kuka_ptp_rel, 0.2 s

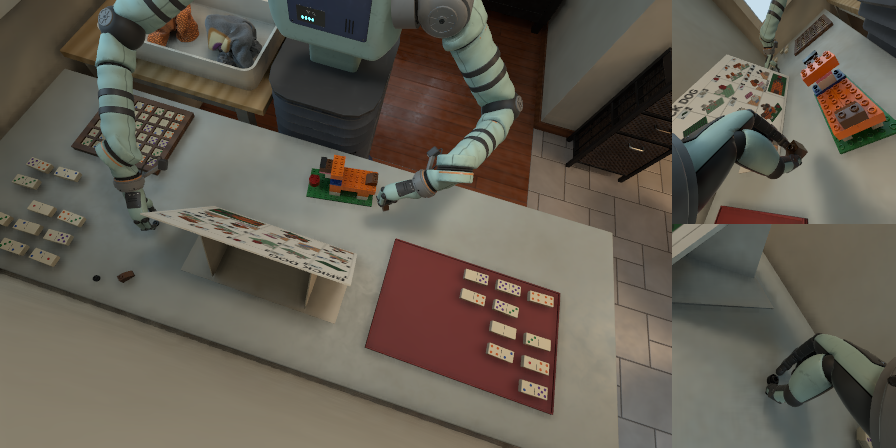R joints 44 57 -55 74 78 -36 11, 576 -320 756, 3 2 -100, 92 38 3, 8, tips 13 22 104, 14 50 104, 5 37 61. L joints 2 48 -2 121 100 -83 -13, 364 253 846, 1 -11 -99, -48 87 -10, 4, tips 16 -28 104, 14 -50 105, 6 -38 53. Torso joints 249. Base. Camera 777 199 1597, -39 -6 -92, -30 95 6

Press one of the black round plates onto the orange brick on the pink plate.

R: PTP_REL {A1 0.02, A2 -0.09, A3 -0.02, A4 -0.15, A5 0.07, A6 0.02, A7 -0.13}
R: GRIP(0.0)
R: SET_thumb({thumb_x 0.5, thumb_y 8.6, thumb_z -1.9})
R: SET_index({index_x 0.4, index_y -6.3, index_z -1.8})
R: SET_middle({middle_x 0.0, middle_y -0.1, middle_z -1.7})
L: PTP_REL {A1 5.26, A2 -1.69, A3 -3.46, A4 -3.62, A5 4.81, A6 -1.40, A7 -3.75}
L: GRIP(0.0)
